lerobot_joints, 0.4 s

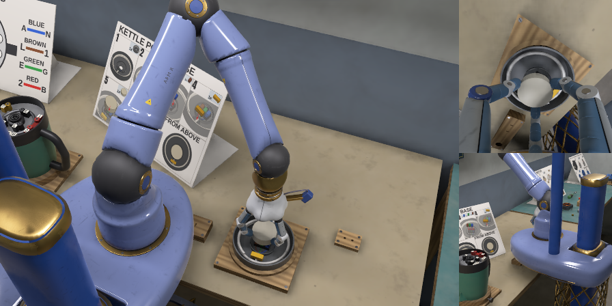R joints -3 48 -64 140 75 43 54, 237 -236 79, 1 0 -100, -100 -9 -1, 53, tips 0 -35 146, 30 17 146, -29 17 146. Torso joints 584. Base. Camera -423 -467 1117, 60 30 -74, 45 -89 1
{"j1.pos": -2.9, "j2.pos": 47.5, "j3.pos": -63.6, "j4.pos": 140.2, "j5.pos": 75.3, "j6.pos": 43.2, "j7.pos": 54.1, "grip.pos": 37, "thumb_x.pos": 0.0, "thumb_y.pos": -35.1, "thumb_z.pos": 146.0, "index_x.pos": 30.1, "index_y.pos": 17.2, "index_z.pos": 146.0, "middle_x.pos": -29.4, "middle_y.pos": 16.9, "middle_z.pos": 146.0, "t1.pos": 583.9, "forward.pos": 0.0, "left.pos": 0.0, "turn_left.pos": 0.0}

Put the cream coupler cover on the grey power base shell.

{"j1.pos": -1.5, "j2.pos": 49.2, "j3.pos": -61.8, "j4.pos": 140.4, "j5.pos": 78.5, "j6.pos": 42.9, "j7.pos": 51.5, "grip.pos": 27, "thumb_x.pos": 0.0, "thumb_y.pos": -24.8, "thumb_z.pos": 142.6, "index_x.pos": 16.7, "index_y.pos": 9.5, "index_z.pos": 141.4, "middle_x.pos": -16.1, "middle_y.pos": 9.2, "middle_z.pos": 141.5, "t1.pos": 584.3, "forward.pos": 0.2, "left.pos": -0.2, "turn_left.pos": 0.0}
